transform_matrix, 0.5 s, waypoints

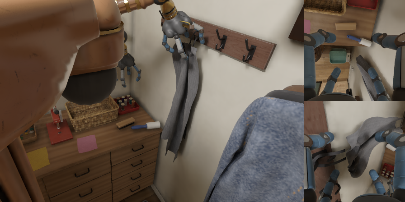R 703 -421 726, 45 -46 -77, 11 88 -46, 132, tips 0 -76 179, 76 0 179, 0 76 179, -76 0 179. L 837 -78 413, 14 -10 -98, 98 13 13, 119, tips 0 70 179, 69 0 179, 0 -69 179, -70 0 179. Camera -246 -443 1002, 82 14 -55, 22 -97 9
right matrix: -0.887 0.111 0.449 0.703 -0.120 0.882 -0.456 -0.421 -0.447 -0.458 -0.768 0.726; gripper: 0.132; thumb: 0.000 -0.076 0.179; index: 0.076 0.000 0.179; middle: 0.000 0.076 0.179; ring: -0.076 0.000 0.179
left matrix: -0.118 0.983 0.140 0.837 0.986 0.133 -0.105 -0.078 -0.122 0.125 -0.985 0.413; gripper: 0.119; thumb: 0.000 0.070 0.179; index: 0.069 0.000 0.179; middle: 0.000 -0.069 0.179; ring: -0.070 0.000 0.179

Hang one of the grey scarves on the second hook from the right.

right matrix: -0.884 0.112 0.454 0.718 -0.122 0.882 -0.456 -0.438 -0.451 -0.458 -0.766 0.700; gripper: 0.094; thumb: 0.000 -0.054 0.179; index: 0.056 0.000 0.179; middle: 0.000 0.056 0.179; ring: -0.056 0.000 0.179
left matrix: -0.118 0.983 0.140 0.837 0.986 0.133 -0.104 -0.078 -0.121 0.126 -0.985 0.414; thumb: 0.000 0.069 0.179; index: 0.070 0.000 0.179; middle: 0.000 -0.070 0.179; ring: -0.070 0.000 0.178
